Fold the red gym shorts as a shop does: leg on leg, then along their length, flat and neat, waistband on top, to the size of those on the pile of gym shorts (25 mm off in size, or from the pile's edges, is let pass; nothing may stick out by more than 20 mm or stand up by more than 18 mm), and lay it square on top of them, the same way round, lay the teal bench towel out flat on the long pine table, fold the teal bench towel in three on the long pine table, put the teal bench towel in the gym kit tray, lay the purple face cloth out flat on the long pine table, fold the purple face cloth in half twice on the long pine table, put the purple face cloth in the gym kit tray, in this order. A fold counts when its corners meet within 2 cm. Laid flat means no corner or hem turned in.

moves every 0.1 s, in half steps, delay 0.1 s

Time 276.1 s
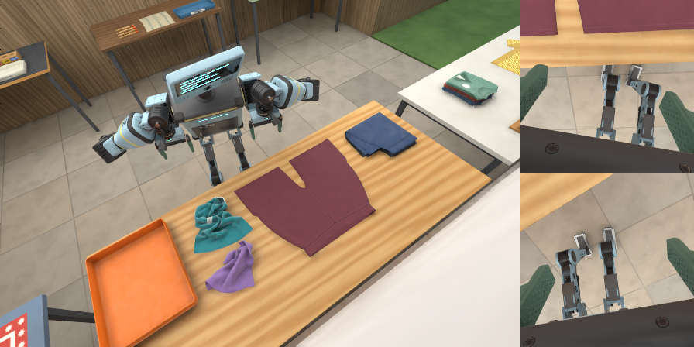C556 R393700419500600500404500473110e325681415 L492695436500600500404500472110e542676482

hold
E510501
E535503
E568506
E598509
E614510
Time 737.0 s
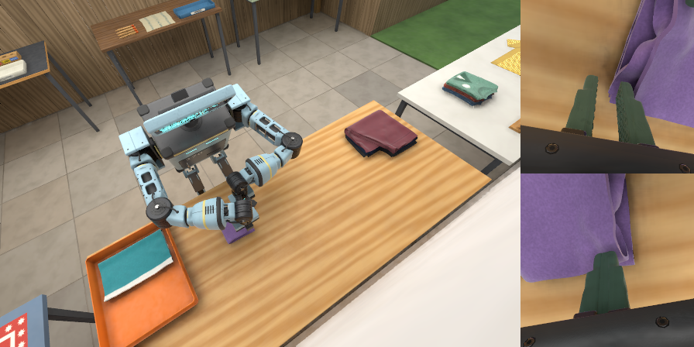C556 R463758355492599512585500552000e390702348 L461762379503600495415500448020e519711431

R502506501 L501504498
R502514501 L501508498
R502518501 L500512500
R500520500 L500514500
R499520502 L500516500
R499520502 L500514500
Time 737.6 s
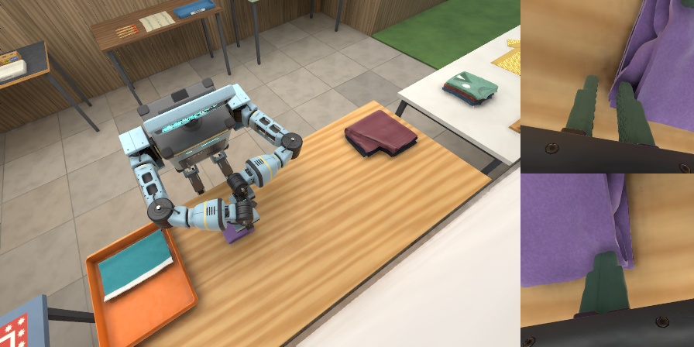C556 R463762355492599512585500552000e390704348 L461765379503600495415500448020e519713431

R501520503 L500512500
R501516503 L500512500
R499510502
hold
hold
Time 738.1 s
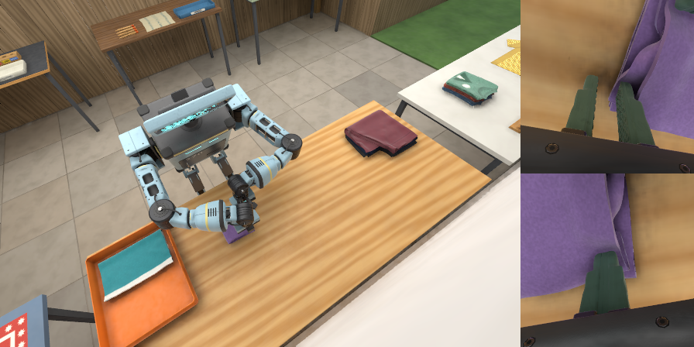C556 R463766355493599512585500552000e390706348 L461767379503600495415499448020e519714431

R500502500
hold
L499504502
L498504503
L496504507
L495504509
L495504509
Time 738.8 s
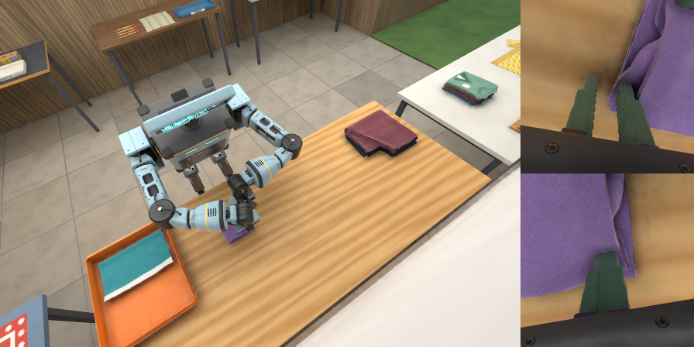C556 R463766355493599512585500552000e390706348 L460767380503600494415499448020e519714432

L494504510
L494504510
L495504509
hold
hold
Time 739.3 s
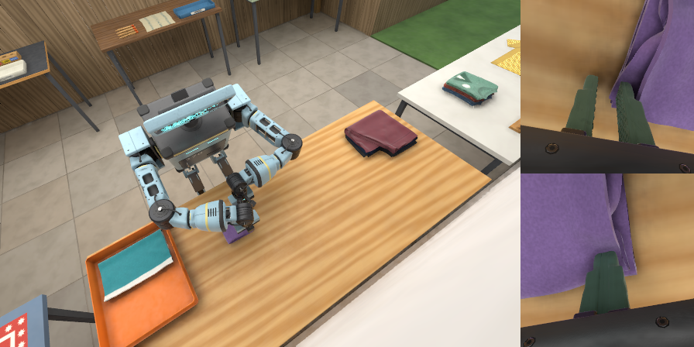C556 R463766355493599512585500552000e390706348 L459767381503600494415499448020e519714432

L498504503
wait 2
L498502503
hold
L498500503
L498500503
hold
L499500502
hold
L499498502
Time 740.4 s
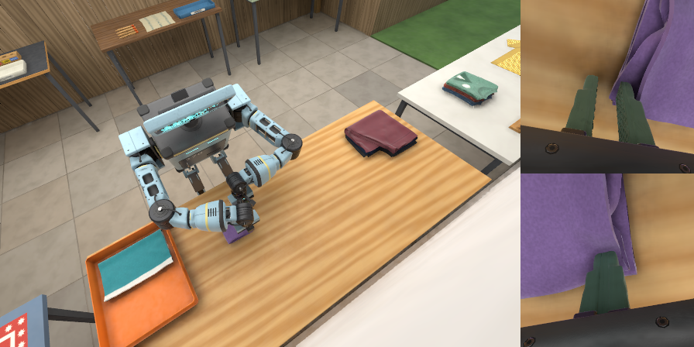C556 R463766355493599512585500552000e390706348 L459767382503600494415499448020e519714432

hold
hold
hold
R501488498 L500492500
R499474497 L503482499
R499464497 L504476500
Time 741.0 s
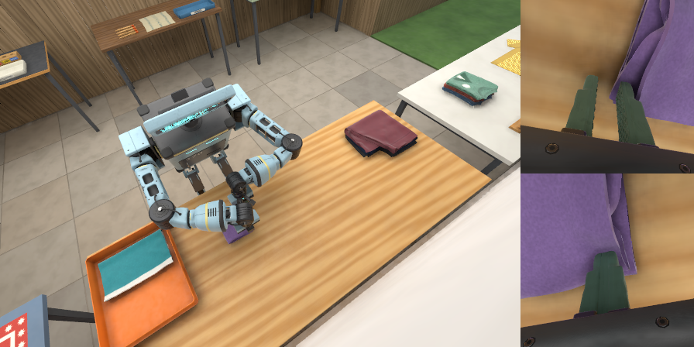C556 R463764355492599512585500552000e390705348 L459765382503600495415499448020e519713432

R498460499e499474497 L506476501499500502505
R497462498502500497500e490476494 L504478500493500512500
R491468492504500493500e477486488 L504480498487500520500
R481474486505500491500e462492481 L507482497485500524500
R470480479507500493500e454496479 L508486498485500524500
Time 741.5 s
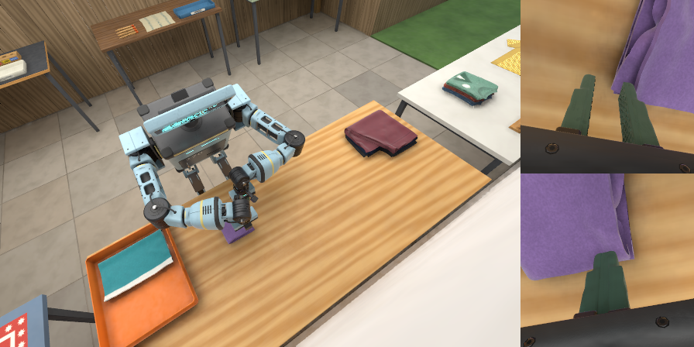C556 R462755354496599514585496552000e386700345 L460759382493599488415488448025e524713438

R467484477506500494500 L509486501486500522500
R470488479503500495500 L509490501488500519504
R481496488502500497500 L504496500
L500498500498500503500
L500500500500500500497
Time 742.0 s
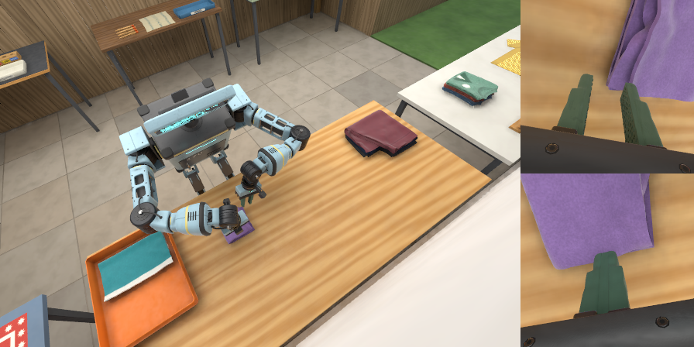C556 R455752349501598518585490552000e377700342 L462757382478595479418470450029e529716446

hold
R500500500
hold
hold
L495502497499500506500
L490504494498502511500
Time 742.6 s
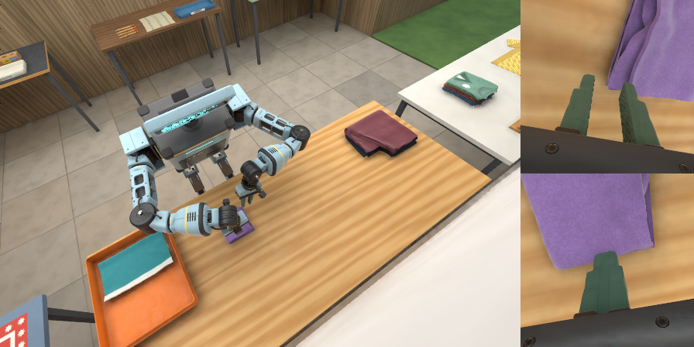C556 R455752349501598518585490552000e378700342 L462757382478595479419470450026e529716447

L486506492497502512500
L485506491496502514500
L482506491495502516500e502512508
L482506491495502516500
L483508490496500514500
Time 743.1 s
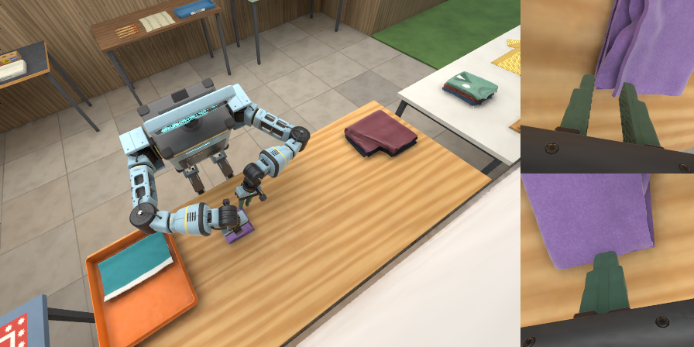C556 R455752349501598518585490552000e378700342 L458758380465591477422458453026e529720448

L485510491495500511500
L486510492
L490512494501500503503
L490512494
L489512495500500500493
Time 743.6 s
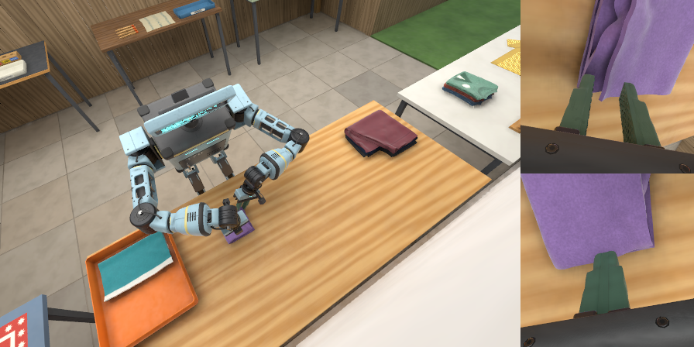C556 R455752349501598518585490552000e378700342 L454761377459588475425452454029e528723448

L489510495
L490508496
hold
L498502499
hold
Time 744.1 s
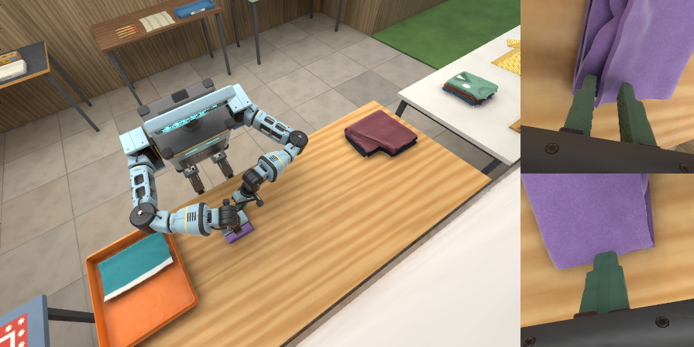C556 R455752349501598518585490552000e378700342 L452763376459588475425452454022e527724446

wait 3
L498502499500500500495
L498504496500500500489
L499506497
L501506498500500500497
L500504500
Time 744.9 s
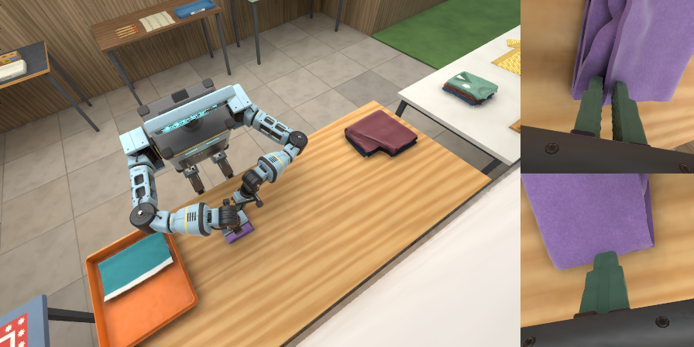C556 R455752349501598518585490552000e378700342 L452764376459588475425452454006e526725446

L498504499500500500495
hold
L500502500
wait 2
L503498499
L503494499
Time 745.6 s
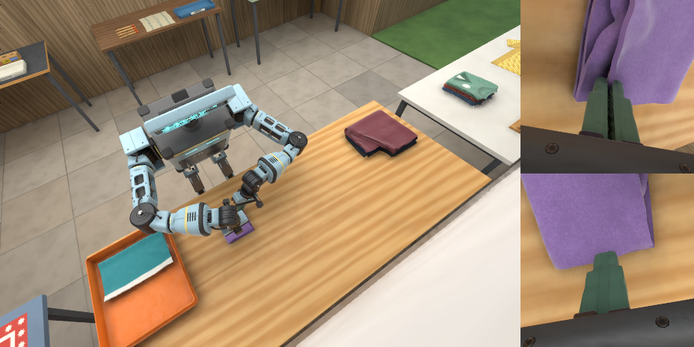C556 R455752349501598518585490552000e378700342 L452765376459588475425452454003e526725446

L503492499
L503492502
L507494504
L509496505
L510498506
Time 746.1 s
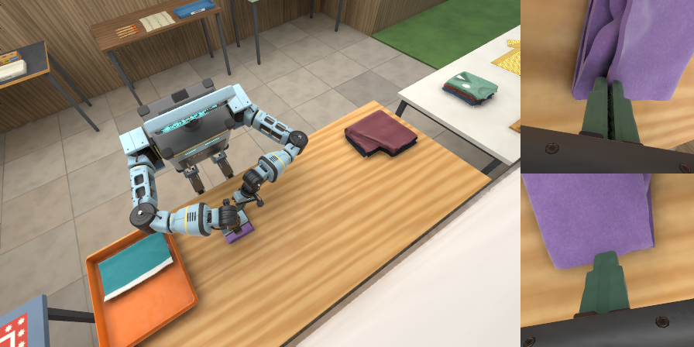C556 R455752349501598518585490552000e378700342 L453763376459588475425452454003e527724447

L510498506
hold
L502500501
hold
hold
L500500500499500502514
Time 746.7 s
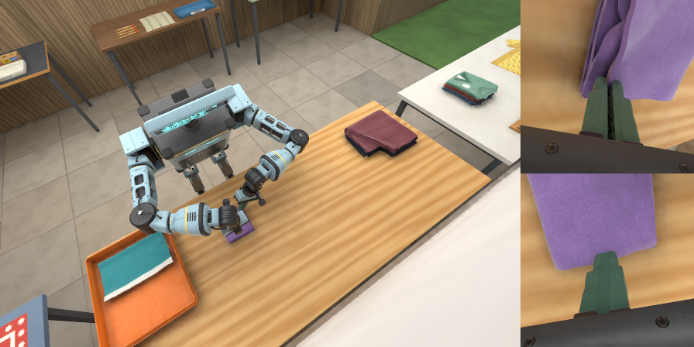C556 R455752349501598518585490552000e378700342 L455763377459588475425452454003e528724448

L500498500499500502520
L500494500
L502490501501500498507
L505488503502500497500
L507486504503500495500
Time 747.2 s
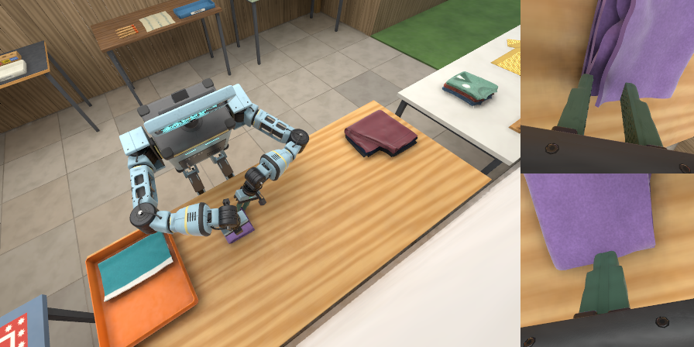C556 R455752349501598518585490552000e378700342 L455761377459588475425452454030e528723448

L512486507504500493500
L514486508505500491500
L517488510505500491500
L515492509504502493500
L510496506503500495500
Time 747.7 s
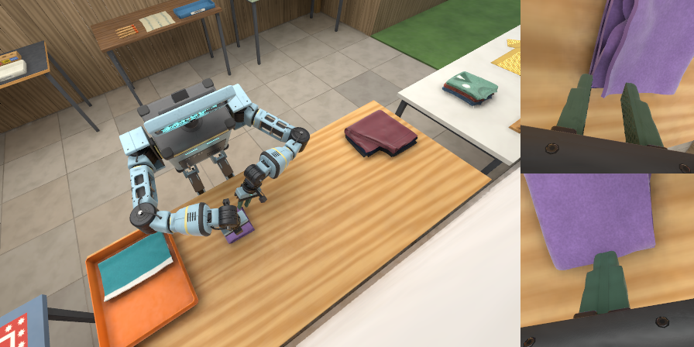C556 R455752349501598518585490552000e378700342 L458758380465591479422459452030e529719448

hold
hold
hold
L492498498503500495496
L484496495505500489490
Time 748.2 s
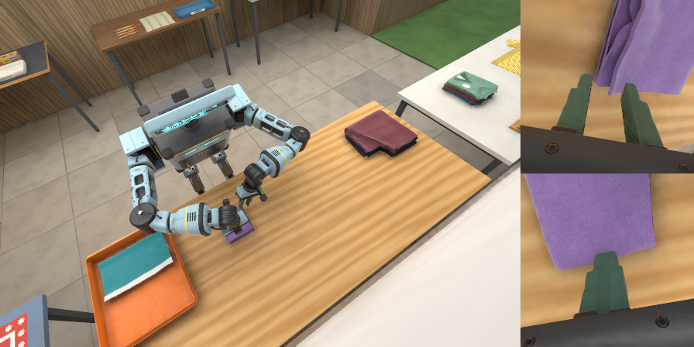C556 R455752349501598518585490552000e378700342 L459757380467592480422461451028e528719446

L483496494507500485500e480476460
L482498496508500484494
L482498496509500482500
L483500494510500480496
L484502495511500479500
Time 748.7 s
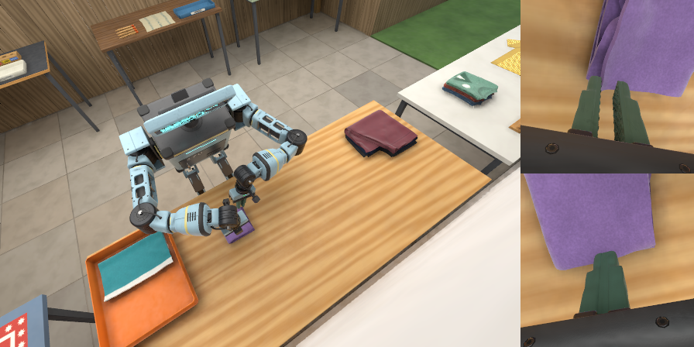C556 R455752349501598518585490552000e378700342 L454757379481597487417477449009e522713435

L486506496511500479500
L489516498512498477500
L496522500511500479500
L501526503508500486500
L503526507503500495503
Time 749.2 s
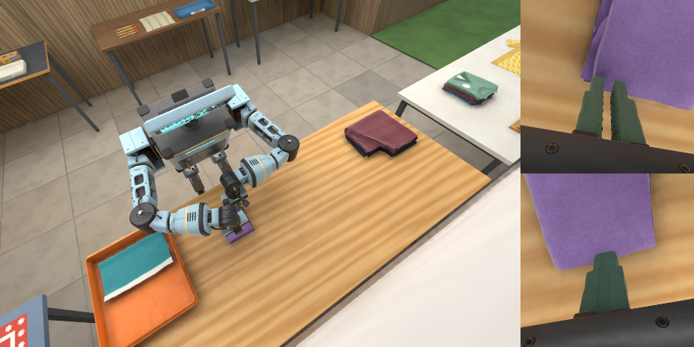C556 R455752349501598518585490552000e378700342 L451760378501600497415499448009e513711425

L504524505500500500503
L504522505499500502503
L503520502500500500495
L503516502
L502510501
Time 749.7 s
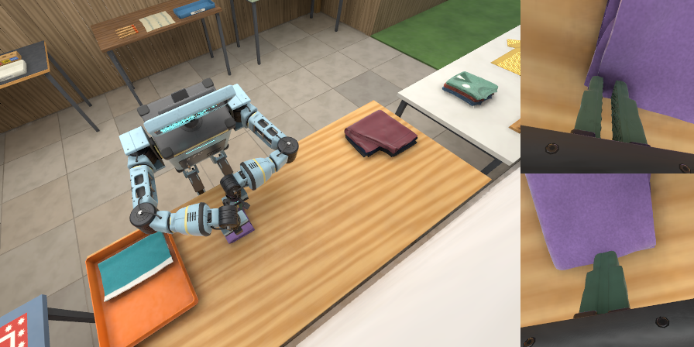C556 R455752349501598518585490552000e378700342 L452766379501600497415500448005e514714426

L502506501500500500504
hold
L500506500
hold
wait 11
L500492500
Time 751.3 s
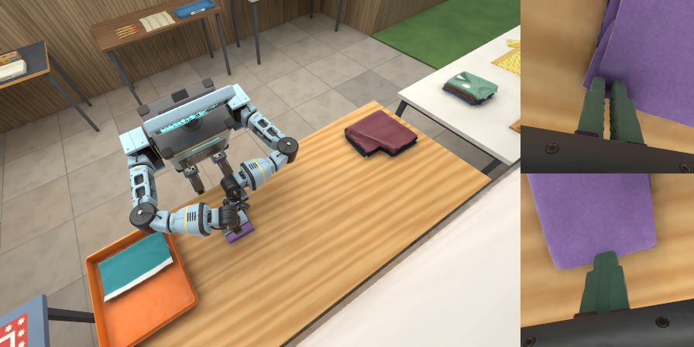C556 R455752349501598518585490552000e378700342 L453767379502600497415500448007e514714426

L500480500
L500474500
L500472500499500502500e504480500
L503474499493500512497
L507480500487500520500
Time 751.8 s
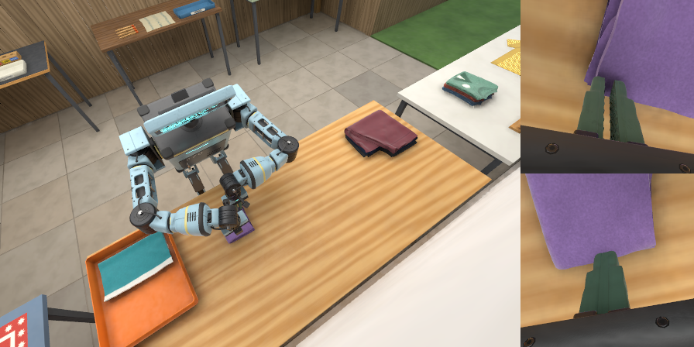C556 R455752349501598518585490552000e378700342 L452761379500600496415498448008e516710428

L517484503485500524505
L525486506485500524500
L526488507486500522500
L524494507490500520500
L516498505493500512500
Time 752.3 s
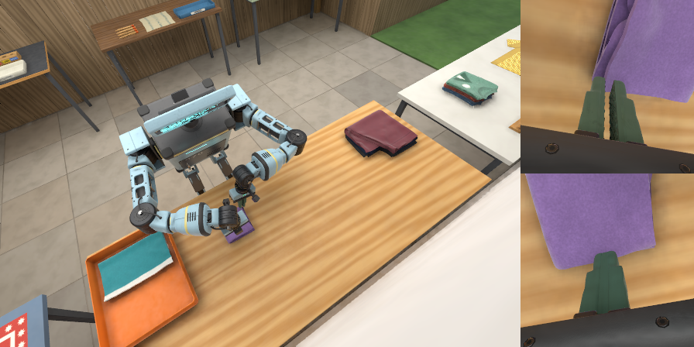C556 R455752349501598518585490552000e378700342 L458757380479596483418474450007e527715442

L506500501498500503500
hold
hold
L494500499502500497500
L487500494506500494500
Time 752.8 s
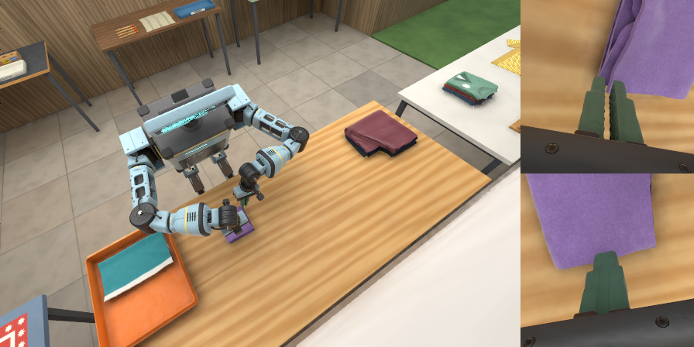C556 R455752349501598518585490552000e378700342 L459757381476596482418471450007e527715443

L483498494508500491500
L481498493509500489503
L482498496509500489503
L482500496509500489497
L483502497510502487500
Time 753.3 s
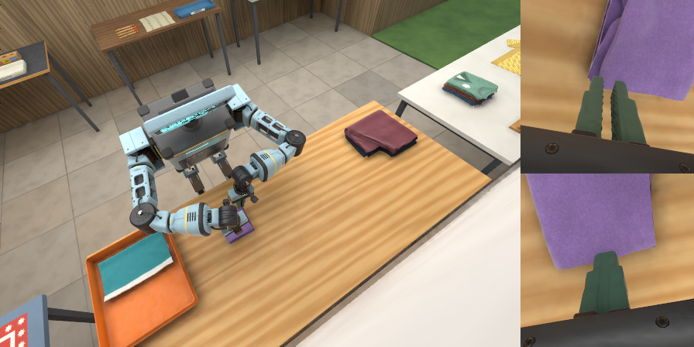C556 R455752349501598518585490552000e378700342 L454756379485598489416482448009e521712433

L485504498511502486500
L488512497512500484500
L489520495509500485500
L494526499506500490500e481496481
L501526503503500495500
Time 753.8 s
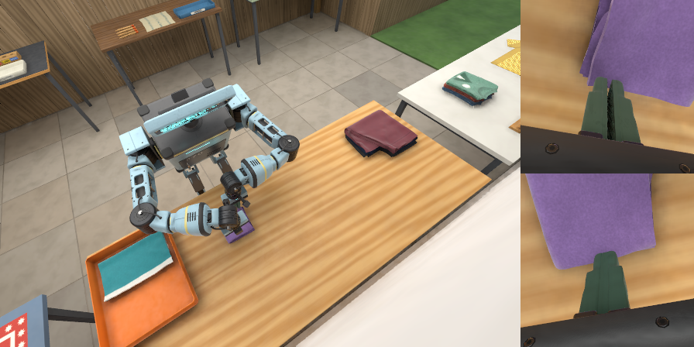C556 R455752349501598518585490552000e378700342 L451760378498600499415498448003e513710425

L505524503
L508522502
L508520502
L505520503
L502518501
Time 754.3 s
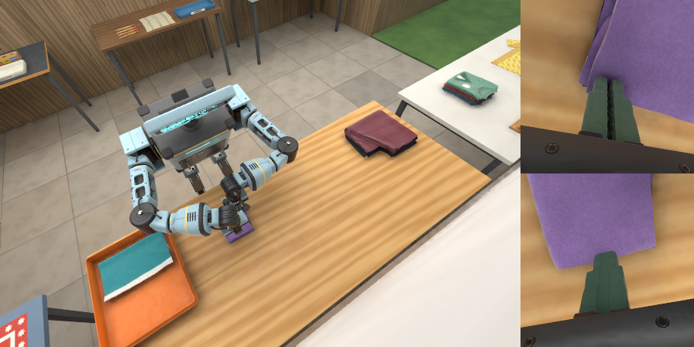C556 R455752349501598518585490552000e378700342 L452766379499600500415499448003e514713426

L500518500
L502516501
hold
hold
hold
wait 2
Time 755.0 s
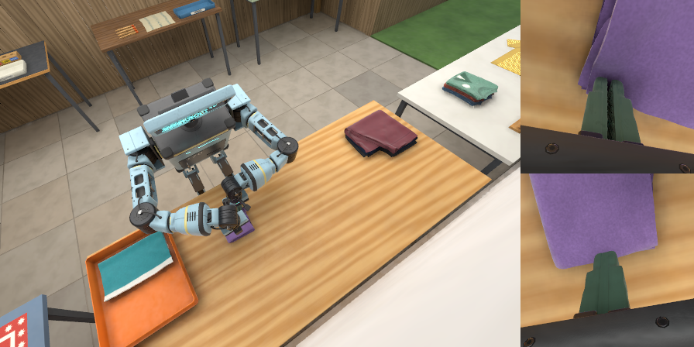C556 R455752350501598518585490552000e378700342 L452767379499600499414499448003e514713426

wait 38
L502502501
L500492500
L499484502
L499476502
L502474501498500503500
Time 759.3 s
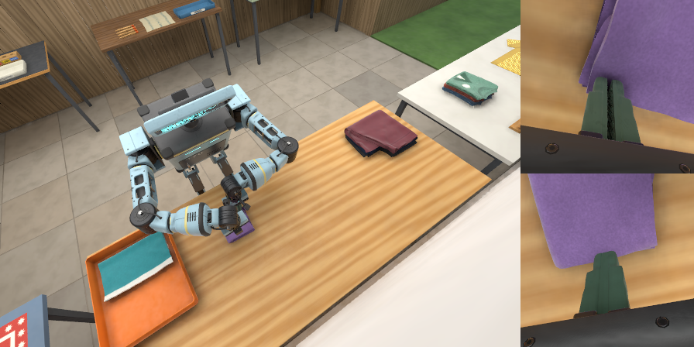C556 R455752349501598518585490552000e378700342 L452763379499600500415499448003e514712426

L502476501494500506504
L506480501490498513500
L513482501486498519504
L520486505485500521500
L524488507486500519500
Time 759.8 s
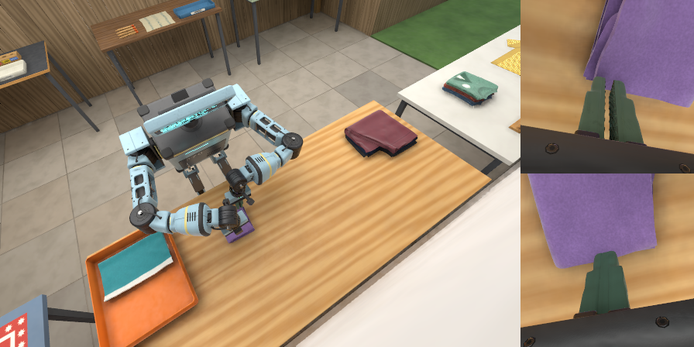C556 R455752349501598518585490552000e378700342 L455758380487599490416483448006e521713434

L522492506487500518500
L521494504488500516500
L514498504
hold
hold
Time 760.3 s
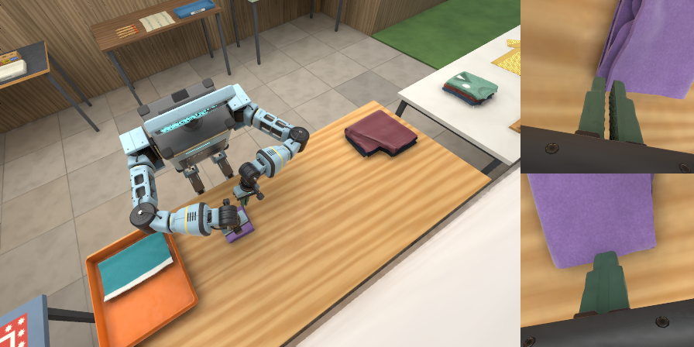C556 R455752349501598518585490552000e378700342 L459757381476595482419470450006e527715444

L500500500500500500500
R498500499500500500514
R480502497499500494508
R462504497498500487509
R448504496499502483500
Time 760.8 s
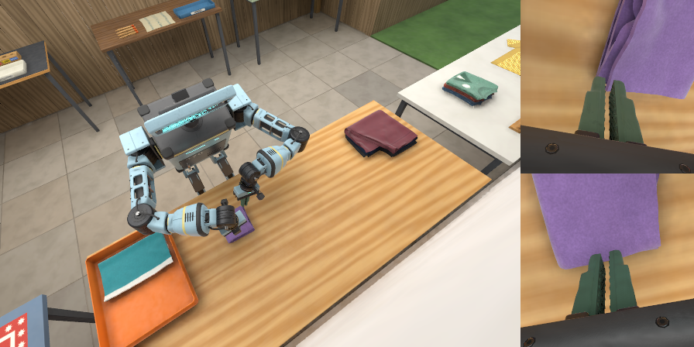C556 R451752349505598517585487552012e371701340 L459757381476595482419470450006e528715444

R441504497500502481507
R439504496500502481500e404510488
R439502496499502483506e405506493
R445502494498502485500e416506500 Le501494498
R455502493499502486500
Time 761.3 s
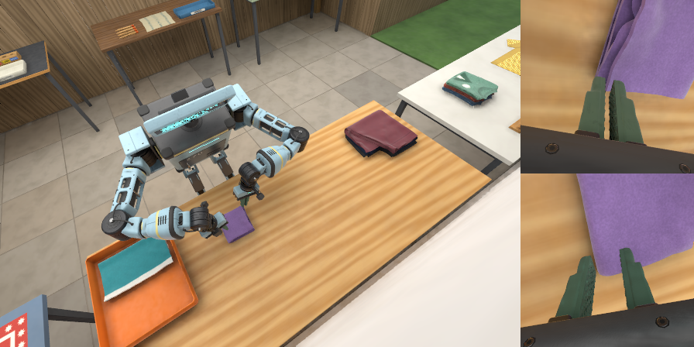C556 R435753348522596515582474550025e346704337 L459757381476595482419470450006e528715444

R474500496 L501500498
hold
hold
L500500500
R502500501500500500505 L502498501500500500504
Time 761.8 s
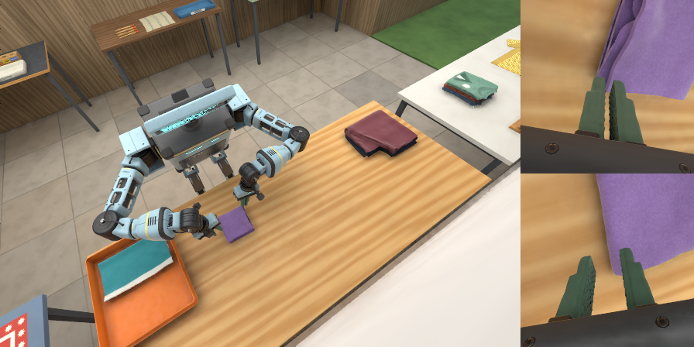C556 R432753347525596515581471550025e341705338 L459757381476595482419470450006e528715444

R505504508499500502500 L513488510501500498500
R509508515498500503511 L528478520501500494504
R515514518498500503500 L542472528502500492500
R515518518498500503508 L547472534504500490506
R512520515497500505500 L550470538504500490500
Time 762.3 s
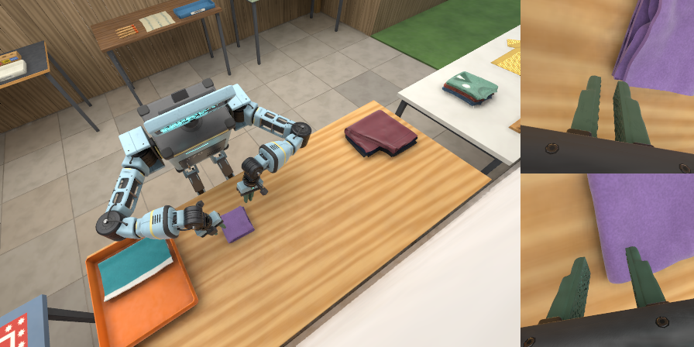C556 R435756351523596514582473550044e345705337 L467751387481597483417475450020e531711449

R510518511497500505500 L552470541502498489505
R507518507497500505500 L554468545503498488500
R507518504497500505500 L555468548503500488505e521468550
R505520503497500505500 L557472549503500488500
R504520505497500505506 L558472550501498487505
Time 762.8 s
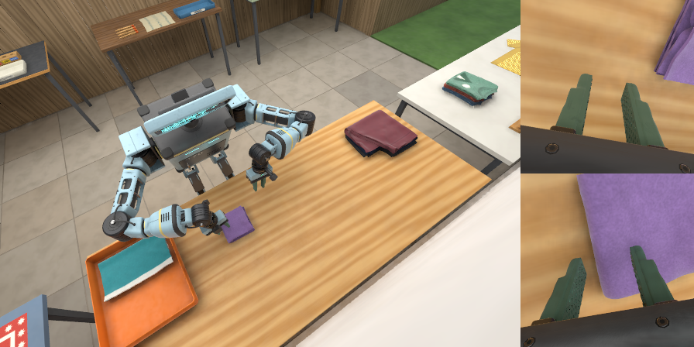C556 R437761353518598511583479551044e350707337 L482743399492599485416485449030e537704463

R502518504497500505500 L558472550501500487500
R501518503 L558472550503500488503
R498520499498500503497 L552478546503500488500
R498520499 L545482542503500488500
R501518498e500498500 L539486536502498489500
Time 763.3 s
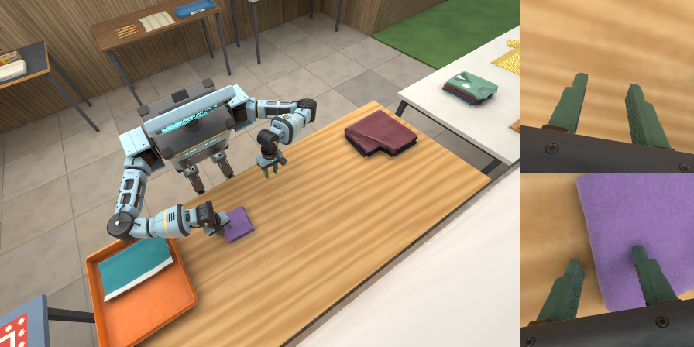C556 R437766353515599509584483552047e352709338 L496736412503599486414496448038e540700479

R500516500e502500501 L533488530502498492500
L522494518
R500506500 L509498505501500498505
L500500500
L498500499500500500497
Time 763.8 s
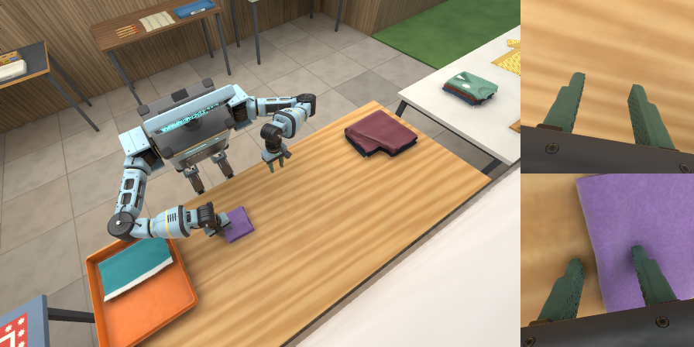C556 R437768353515598509584483552047e352709338 L501735416507599487415499448043e541699484

hold
hold
R502504501500500500494
R505504503501500498488
R505504503502500497500
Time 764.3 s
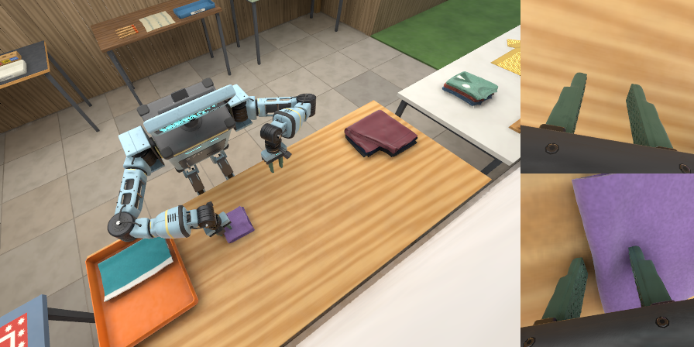C556 R438768354516598509584481552035e353709338 L501735416507599487415499448041e541699484

R505504503503500495491
R505502503504500493500
R505504503506500494496
R505504503507500493500
R505504503505500491492
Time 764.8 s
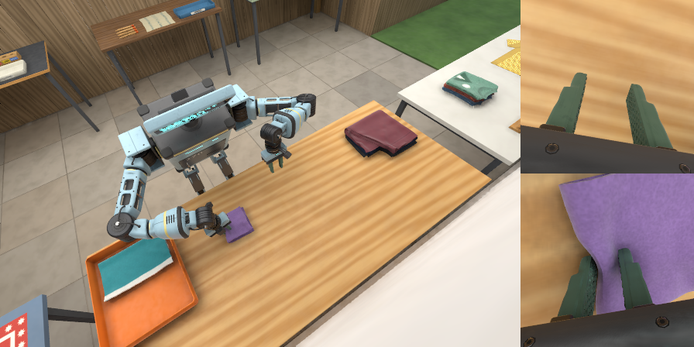C556 R439767354522597513582474551023e350711338 L501735416507599487415499448041e541699484

R507502504506500490500
R506502506506500490493
R504504505505500491500
R505504503504500493494
R506504501504500493494
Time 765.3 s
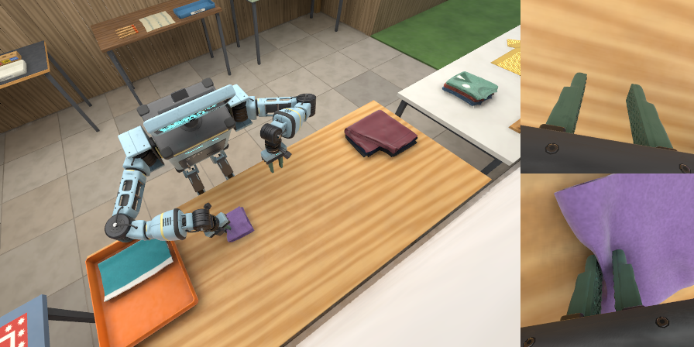C556 R441767355530594518580465549009e347713338 L501735416507599487415499448041e541699484

R503506499502500497495
R501506498501500498495
hold
hold
R500494500
R499482502
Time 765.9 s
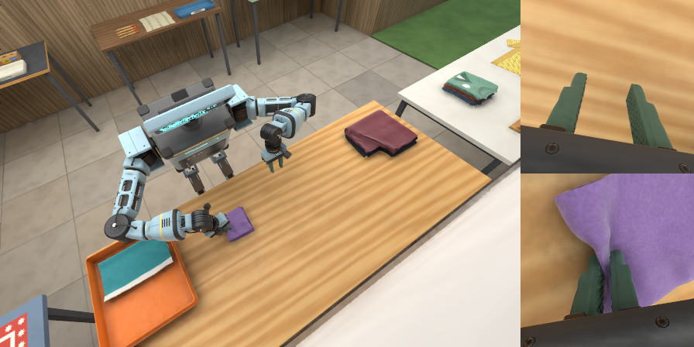C556 R441766355532593519579463549008e346713338 L501735416507599487415499448041e541699484

R502474501
R504466500500500500500
R506462501498500503500
R507462504497500505500
R510464504497498505500e523472498
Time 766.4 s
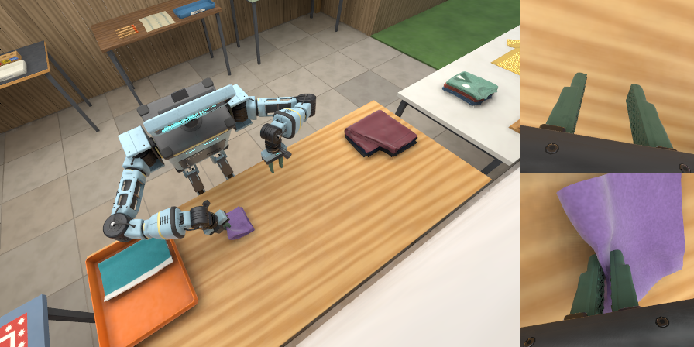C556 R442758356530594518580465549008e349709338 L501735416507599487415499448041e541699484

R511468505499498506500e523472498
R510472506497500505500
R508478510497500505500
R506486506
hold
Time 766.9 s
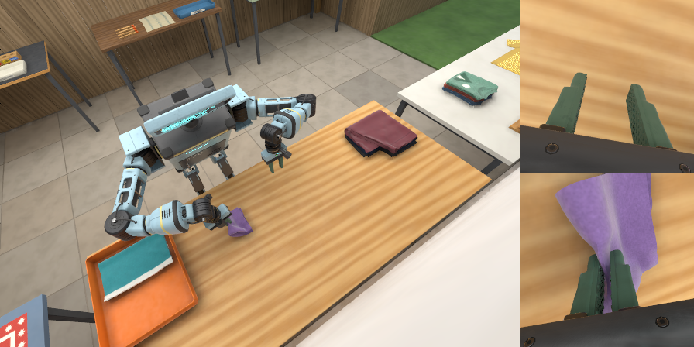C556 R444751357525595515581470550008e354703337 L501735416507599487415499448041e541699484

R500500500
hold
hold
R505488503498500503500
R510476506496500507500
R513464506495500509500
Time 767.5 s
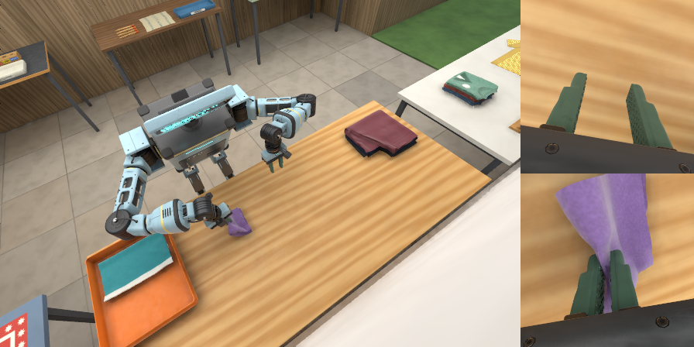C556 R445749358524596515582472550008e357701338 L501735416507599487415499448041e541699484

R510460506495500509500
R506456506495500509500
R502452501494500510500 L500500500
R497450493494500510500
R496452488495500509500e513462506
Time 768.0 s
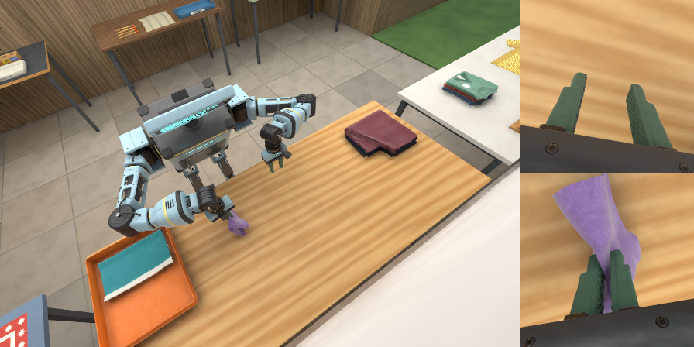C556 R447737359516598510584481551008e363693339 L501735416507599487415499448041e541699484

R498454485496500507500e509464505
R500456481496500507500
R500458477496500507500
R499462471497500505500
R495470466498500503500
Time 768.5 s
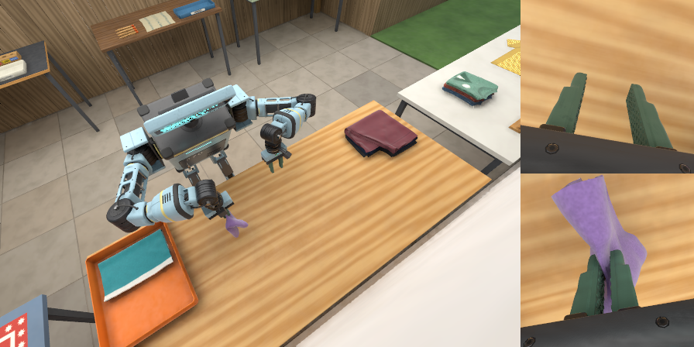C556 R446725354511599506585488552008e366686340 L501735416507599487415499448041e541699484

R492476464498500503500
R492482464498500503500
R496486469
R498492480
hold
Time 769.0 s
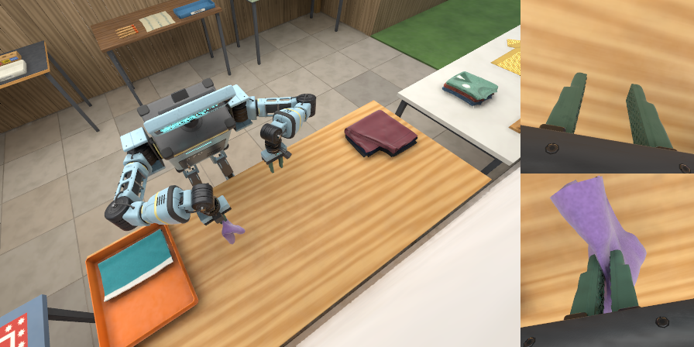C556 R445720345509599506585489552008e365684340 L501735416507599487415499448041e541699484

hold
hold
R500500500499500502500
hold
hold
